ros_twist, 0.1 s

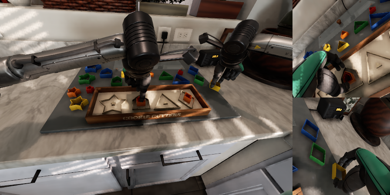R 492 -373 61, 1 -1 -100, 51 -86 1, 31, tips 15 24 124, 23 70 125, 6 70 125, -10 42 56, -22 42 51. L 449 -38 70, 1 0 -100, -100 6 -1, 39, tips 15 -20 124, 23 -74 125, 6 -74 125, -10 -40 66, -21 -39 60. Base. Head -11 31. Camera 164 10 316, 72 -17 -67, -18 -98 6

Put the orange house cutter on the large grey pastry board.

right_twist: {linear: {x: -0.002, y: 0.002, z: -0.068}, angular: {x: 0.00, y: 0.00, z: 0.00}}
right_gripper: {position: 0.017}
right_thumb: {thumb_x: -0.013, thumb_y: -0.001, thumb_z: -0.005}
right_index: {index_x: 0.000, index_y: 0.000, index_z: 0.000}
right_middle: {middle_x: 0.002, middle_y: 0.005, middle_z: 0.009}
right_ring: {ring_x: 0.005, ring_y: 0.015, ring_z: -0.017}
right_little: {little_x: 0.000, little_y: 0.000, little_z: 0.000}
left_twist: {linear: {x: 0.009, y: 0.011, z: -0.072}, angular: {x: 0.01, y: 0.04, z: -0.26}}
left_gripper: {position: 0.038}
left_thumb: {thumb_x: 0.000, thumb_y: 0.000, thumb_z: 0.000}
left_index: {index_x: 0.000, index_y: 0.000, index_z: 0.000}
left_middle: {middle_x: 0.000, middle_y: 0.000, middle_z: 0.000}
left_ring: {ring_x: 0.000, ring_y: 0.000, ring_z: 0.000}
left_little: {little_x: 0.000, little_y: 0.000, little_z: 0.000}
cmd_vel: {linear: {x: 0.000, y: 0.000}, angular: {z: 0.00}}
head: {pan: 0.00, tilt: 0.00}
